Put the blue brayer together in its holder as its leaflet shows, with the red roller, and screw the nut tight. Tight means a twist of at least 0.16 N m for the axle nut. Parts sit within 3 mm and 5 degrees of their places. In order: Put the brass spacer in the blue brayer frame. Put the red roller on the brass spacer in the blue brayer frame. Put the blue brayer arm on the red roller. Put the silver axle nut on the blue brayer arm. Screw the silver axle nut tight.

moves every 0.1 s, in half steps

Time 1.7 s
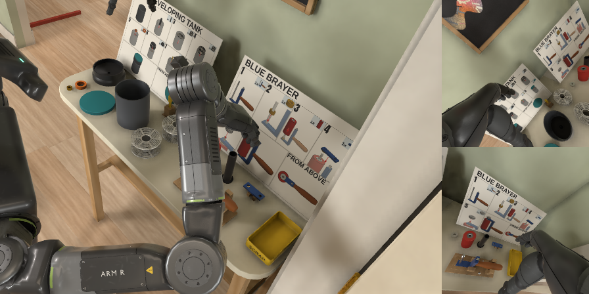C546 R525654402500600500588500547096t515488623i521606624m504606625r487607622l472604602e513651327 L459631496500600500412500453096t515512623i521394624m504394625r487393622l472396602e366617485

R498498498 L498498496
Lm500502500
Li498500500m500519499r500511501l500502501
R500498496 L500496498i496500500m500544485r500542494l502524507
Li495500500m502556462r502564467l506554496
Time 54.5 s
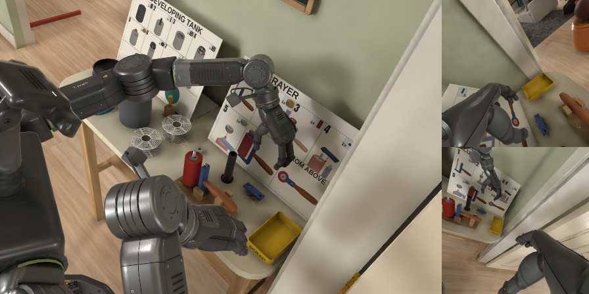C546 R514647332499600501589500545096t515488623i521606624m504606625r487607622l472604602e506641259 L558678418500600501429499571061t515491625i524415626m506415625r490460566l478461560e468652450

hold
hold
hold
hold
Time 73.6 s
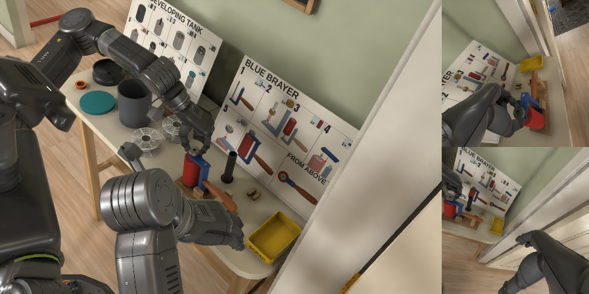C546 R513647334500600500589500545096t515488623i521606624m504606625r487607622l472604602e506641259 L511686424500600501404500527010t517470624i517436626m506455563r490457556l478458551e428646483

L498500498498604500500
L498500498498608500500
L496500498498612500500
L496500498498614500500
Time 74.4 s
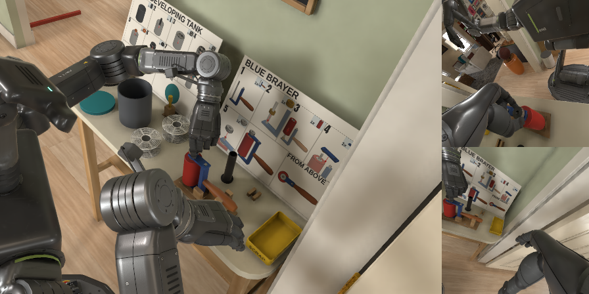C546 R513647334500600500589500545096t515488623i521606624m504606625r487607622l472604602e506641259 L510686424501600499517501599009t517470624i515437626m506455562r490457556l478458551e450661473

L494500498500550502500t501500500i500499500
L496498502502516502500t501501500
Lt500501500i499498500
L496498500t500502500i500499500
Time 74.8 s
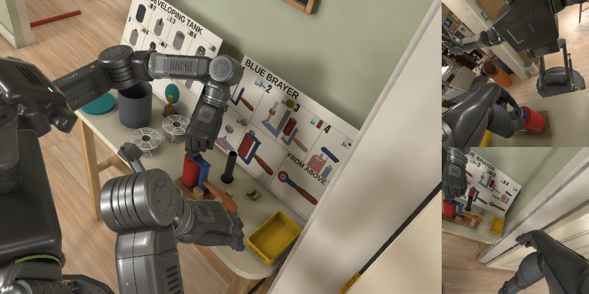C546 R512647334500600500589500545096t515488623i521606624m504606625r487607622l472604602e506641259 L510686424500600499538501592013t517473625i515434626m506455562r490457556l478458551e455660469

Lt500503500i500497500
Lt499507500i500493500m500500502r500501502l500501501
Lt499507500i500495500m500501507r500502506l501502505
Lt499503500i500497499m500500507r500501504l500502504
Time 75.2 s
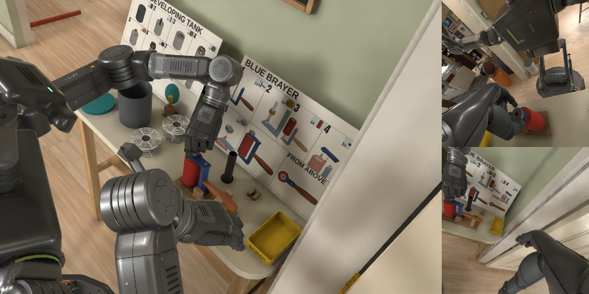C546 R513647334500600500589500545096t515488623i521606624m504606625r487607622l472604602e506641259 L510686423500600499538501592021t516478625i515429626m506455565r490458558l478459552e455660469

Lt499500500m500500506r500501507l501502504
L498498502500484500500l501501505
L498498502500442500500m500500502r500501505l501500504
L498498504500400500500m500500502r500500502e425496559
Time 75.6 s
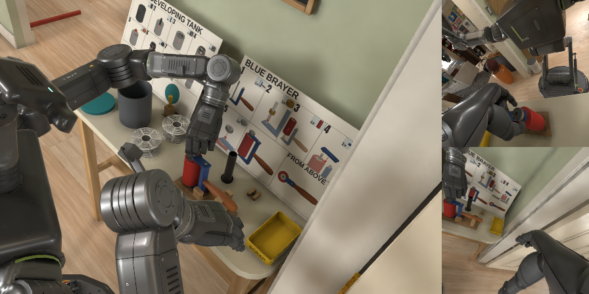C546 R513647334500600500589500545096t515488623i521606624m504606625r487607622l472604602e506642259 L510686423500600500525500597022t515479625i515428625m506456571r490460565l479461558e452661472

L496498504500380498500t500499500m500500502r500500501
L496496502500376498500m500500502
L498496500500380498500e418468540
L500494500498384498500m500500501e427448525
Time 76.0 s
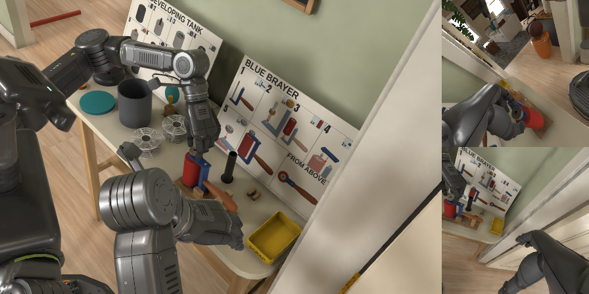C546 R512647334500600500589500545096t515488623i521606624m504606625r487607622l472604602e506642259 L510686424500600501448499585021t515478625i515428625m507456573r490460566l479461559e435657482

L500496500498388498500m500501501
L498498500498394498500e464438498
L498498500500396498500
L498498500500398500500
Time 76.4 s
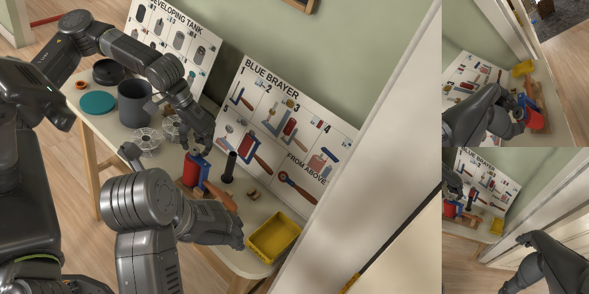C546 R512646334500600500589500545096t515488623i521606624m504606625r487607622l472604602e506641259 L511686424500600500404500529020t515478625i515428625m507457574r490460566l479461559e427645483

L500498498500394500500
L500498500500388500500e548434446
L500496500500378500500
L500496500500376500500
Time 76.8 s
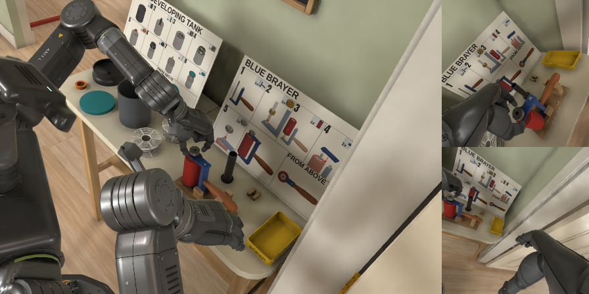C546 R513647334500600500589500545096t515488623i521606624m504606625r487607622l472604602e506642259 L511686424500600499410500457020t515478625i515428625m507457574r490460566l479461559e435634474

L500496498500374502500e576440405
L498498500502376502500
L496496500502374502500t500495500i500504500e565454395
L496498500500376502500e560470403
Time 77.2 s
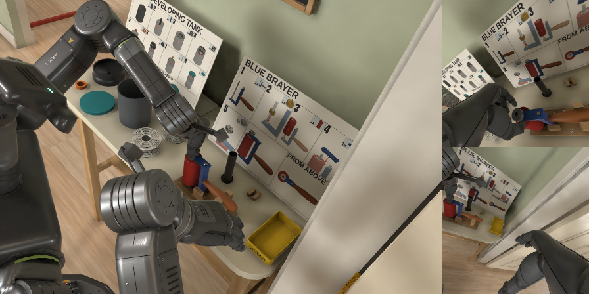C546 R513647334500600500589500545096t515488623i521606624m504606625r487607622l472604602e506642259 L511686424501600499471500404019t515477625i515429625m507457574r490460566l479461559e449625456

L496496500500398502500t500495500i500504500
L496498500500442502500t499500500i500504500
Li500504500
L496500502500502500500t500502500i500505500
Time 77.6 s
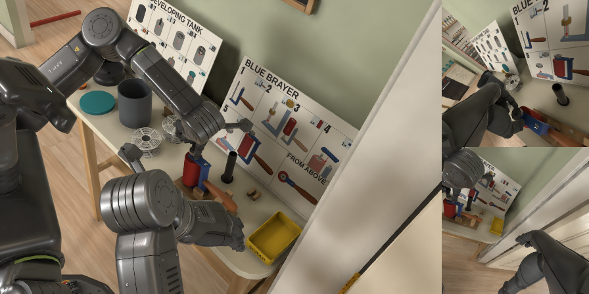C546 R513647334500600500589500545096t515488623i521606624m504606625r487607622l472604602e506641259 L511686424500600500517500401014t515474625i515433625m507457574r490460566l479461559e455623447

L496498500500526500500i500505500
L496496498500568500500i500503500e467492533
L496498498500602500500t500491498i501507498
L496498500500620500500t501482495i502515495m500500497r500500497l500500498
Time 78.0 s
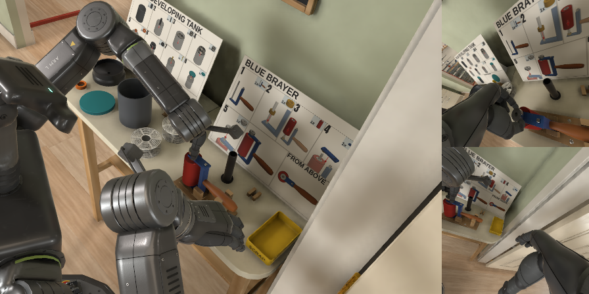C546 R513647334500600500589500545096t515488623i521606624m504606625r487607622l472604602e506641259 L511686424500600500479500402013t516475625i515437626m507457574r490460566l479461559e449622453

L496498502500622500500t502475492i504521491l501500497
L498498502498622498500t501478493i504521492m500500497r500500497
L496498500498622498500i504521492m500500497r500500497l501499498
L496496500498622498500t500478493m500500497l501500498e429558579
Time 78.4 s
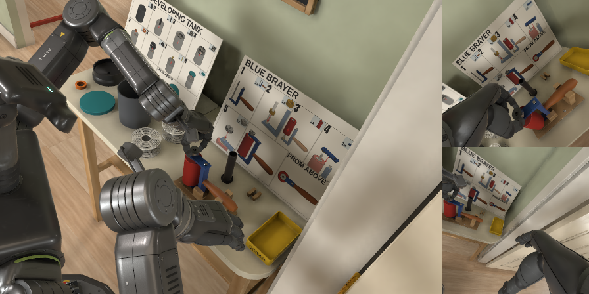C546 R513647334500600500589500545096t515488623i521606624m504606625r487607622l472604602e506642259 L511686424499600500414499448010t516472624i516438625m507457570r490460562l479461556e436630470

L496496500500618498500m500500497r500500497l500500498
L498496502500612498500
L498498502498604498500m500500497r500499497l500500498
L498498502498600500500e491552524
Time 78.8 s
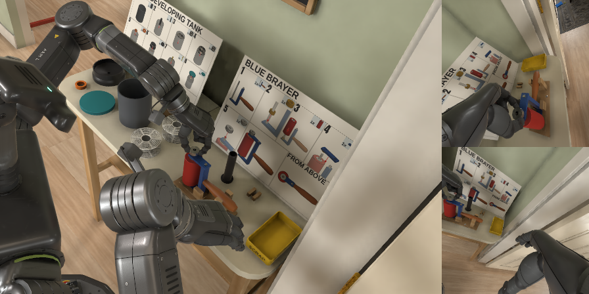C546 R513647334500600500589500545096t515488623i521606624m504606625r487607622l472604602e506642259 L511686424500600501402500521009t516471624i517437625m507457567r490460559l479460554e428641481

L498498502498598500500
L498496502498600500500t501479493m500499498r500499498l500499498
L498498502498606500500e544550496
L498498502498612500500
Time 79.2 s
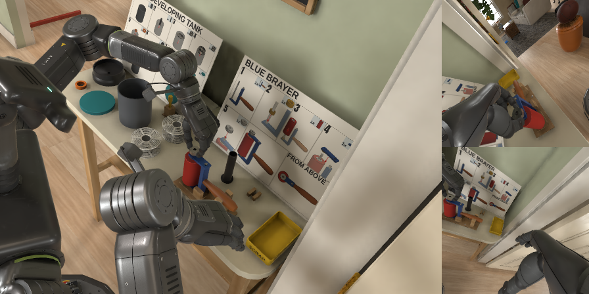C546 R513647334500600500589500545096t515488623i521606624m504606625r487607622l472604602e506642259 L511686424501600501437500577010t516471624i517437625m507456564r490458557l478460552e432651483

L498498500498616502500m500499498r500499499l500499499
L498498500500622502500e594526450
L498498498500622500500
L498498498500606500500t501487497i501513496
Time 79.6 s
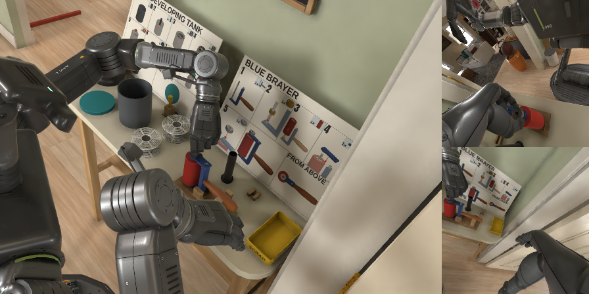C546 R513647334500600500589500545096t515488623i521606624m504606625r487607622l472604602e506641259 L511686424501600500510500599010t516471624i517437625m507455562r490458556l478459551e448656474

L496498500500564500500t500498500i500502500m500500501e548500460
L498500502500526500500t500501500i500499500
Lt499501500i500498500
Lt499502500
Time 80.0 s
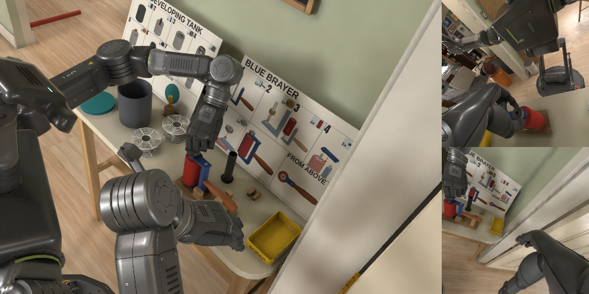C546 R512647334500600500589500545096t515488623i521606624m504606625r487607622l472604602e506641259 L511686424501600499539500592013t517473624i516435626m507455563r490458556l478459551e454657469

L498498500t500502500i501498500
Lt499505500i500495500m500501503r500502502l500501501
Li499494500m500502507r500501504l501502505
Lt499503500m500502508l500501504
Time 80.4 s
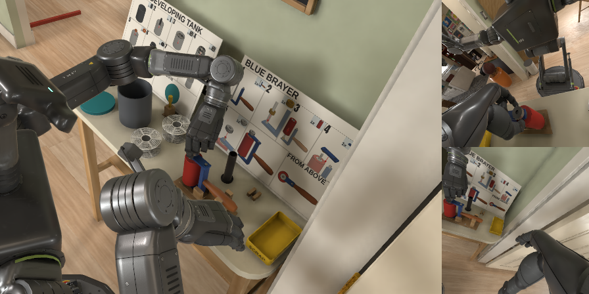C546 R513647334500600500589500545096t515488623i521606624m504606625r487607622l472604602e506642259 L511686424500600500539500592019t516477624i516430626m507456566r490459558l478460552e454656469

L496498502500482500500i499498500m500500506r500501507l501501503
L496498502500440500500m499500504r500501505l500500502
L496498502500400500500r500501505e421492560
L496498502500380500500m500500502l500500502
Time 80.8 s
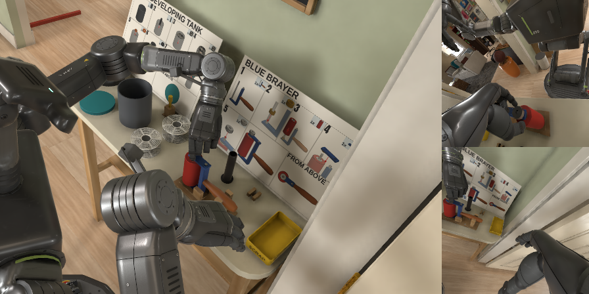C546 R513647334500600500589500545096t515488623i521606624m504606625r487607622l472604602e506642259 L511686424500600500506500600021t515478624i515428626m506457573r490460564l478461556e447656475

L496496500500378498500
L496496498498380498500l500500502e416462536
L498496498498382498500e421438520
L498496498498390498500l500500502
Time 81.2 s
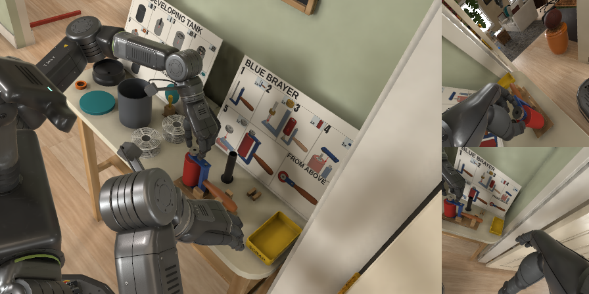C546 R512647334500600500589500545096t515488623i521606624m504606625r487607622l472604602e506642259 L511686424500600501432499573021t515478624i515428626m507457574r490460566l478461558e431649482

L498498498500398498500
L498498500500400498500l501500501
L500498500500400498500e501430468
L498498500500398500500
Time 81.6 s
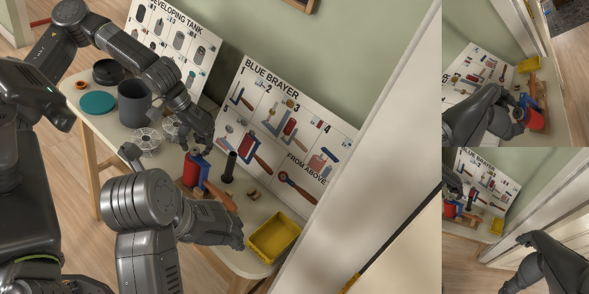C546 R513647334500600500589500545096t515488623i521606624m504606625r487607622l472604602e506642259 L511686424500600500401500515021t515478624i515428626m507457574r490460566l479461559e426636479

L498498498500392500500e537426440
L498498498500386500500
L498498498500380500500e564434413
L498498500500378500500
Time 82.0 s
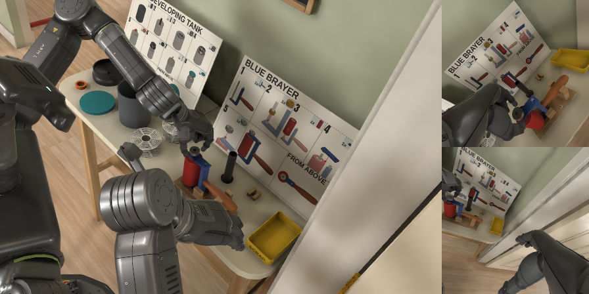C546 R512647334500600500589500545096t515488623i521606624m504606625r487607622l472604602e506641259 L511686424500600500417500444021t515478624i515428626m507457574r490460566l479461559e435623467

L496498500500376500500
L496498500500376502500t500496500i500504500e571470397
L496500500500376502500t500495500i500505500
L498498498500388502500t500495500i500505500e558496417
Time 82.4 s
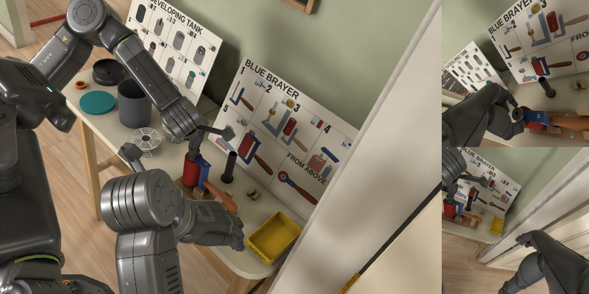C546 R513647334500600500589500545096t515488623i521606624m504606625r487607622l472604602e506642259 L511686424501600500484500401017t515475624i515431626m507457574r490460566l479461559e448617448

L496498498500426502500t500495500i500506500
Lt500495500i500506500
L496498502500498500500t500496500i500501500
L496498500500516500500t500495498i500506498
